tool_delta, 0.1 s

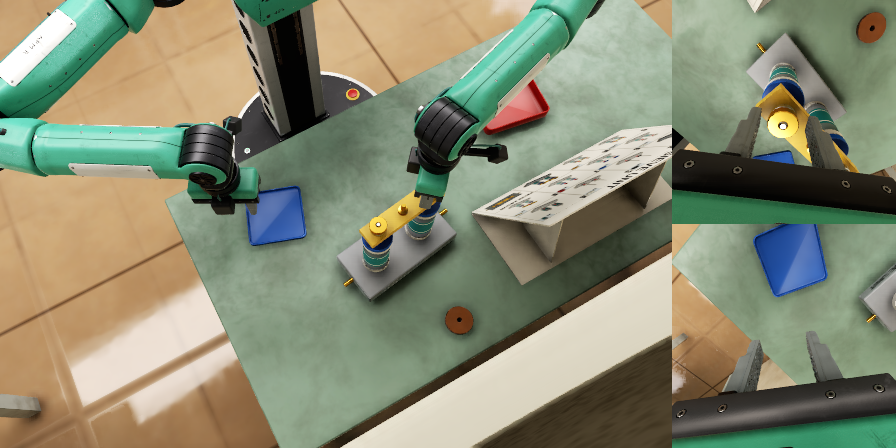R -223 915 387, 0 100 1, 100 0 -1, 47. L 127 907 414, -1 100 0, -25 0 -97, 49. Base. Camera 1155, -4 93 36, 100 5 0

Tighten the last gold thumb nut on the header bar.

R500500500500500500500 L500499500500500500460 B500500500
